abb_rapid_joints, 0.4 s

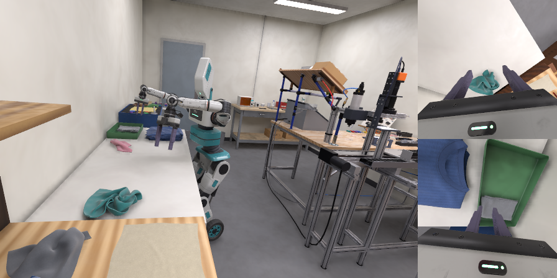R joints 126 79 -110 77 -99 99 -74, 431 -633 1031, 11 -21 -97, 92 -36 18, 30. L joints 128 51 -121 84 97 -85 55, 559 398 1051, 24 19 -95, -47 88 5, 90. Torso joints 332. Base. Camera 964 1470 1455, -53 -80 -29, -85 52 9
T_ROB_R: MoveAbsJ [126.0,79.0,-110.0,76.6,-99.3,99.2,-73.7], vmax, fine, tool0;
T_ROB_R: g_MoveTo 30.0;
T_ROB_L: MoveAbsJ [127.9,50.7,-121.1,83.9,96.5,-84.8,55.4], vmax, fine, tool0;
T_ROB_L: g_MoveTo 89.6;
Set_torso [332.0];
Set_base [0.0,0.0,0.0];

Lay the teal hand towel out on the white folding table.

T_ROB_R: MoveAbsJ [126.1,75.4,-108.2,81.9,-96.6,103.9,-67.9], vmax, fine, tool0;
T_ROB_R: g_MoveTo 32.2;
T_ROB_L: MoveAbsJ [126.9,52.9,-122.7,82.8,95.6,-78.7,45.8], vmax, fine, tool0;
T_ROB_L: g_MoveTo 49.6;
Set_torso [330.4];
